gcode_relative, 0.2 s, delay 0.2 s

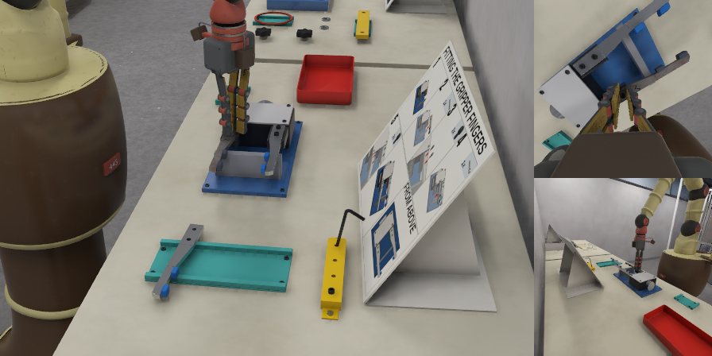R 464 39 89, -1 0 -100, -31 -95 0, 14. Base. Camera 984 -1097 691, -32 80 -50, 93 36 -1

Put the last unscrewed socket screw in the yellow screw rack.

G91 G1 X-1.2 Y-1.9 Z-0.2 A-0.1 B0.1 C-20.1 S14.0
